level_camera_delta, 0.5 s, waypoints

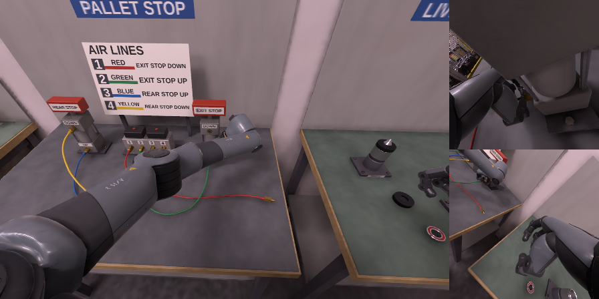R 428 347 206, 0 100 1, -21 -1 98, 15, tips 17 24 108, 26 68 109, 6 44 75, -13 40 67. L -59 596 558, -6 99 12, 97 4 24, 0, tips 16 -36 106, 25 -56 108, 6 -44 69, -13 -40 61. Base. Head 14 44. Camera 618, 0 69 72, 100 0 0

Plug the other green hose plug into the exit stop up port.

R501501502500500500501t500500500i500500500m500500500r500500500 L504499510500501500500t503489494i499514491m500500496r500499496 B500500500 E499500
